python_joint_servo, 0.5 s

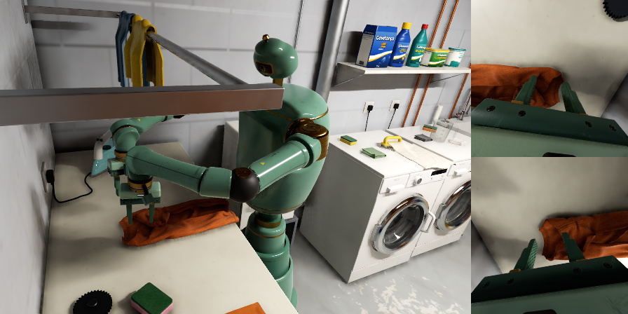R joints 94 0 -95 46 -116 98 96, 594 -15 1021, 3 7 -100, -98 -17 -4, 50. L joints 85 25 -78 70 -136 111 89, 577 157 1021, 3 -6 -100, 99 -15 4, 50. Torso joints 380. Base. Camera 686 967 1638, -41 -80 -44, -91 41 9
right.servo_j([1.637, 0.004, -1.656, 0.800, -2.023, 1.705, 1.674])
right.gripper.move(0.050)
left.servo_j([1.482, 0.435, -1.358, 1.225, -2.372, 1.929, 1.557])
left.gripper.move(0.050)
torso.move(0.380)
base.move(0.000, 0.000, 0.000)

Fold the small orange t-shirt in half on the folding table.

right.servo_j([1.630, -0.113, -1.658, 0.563, -2.013, 1.742, 1.693])
left.servo_j([1.516, 0.268, -1.368, 0.935, -2.390, 1.928, 1.598])
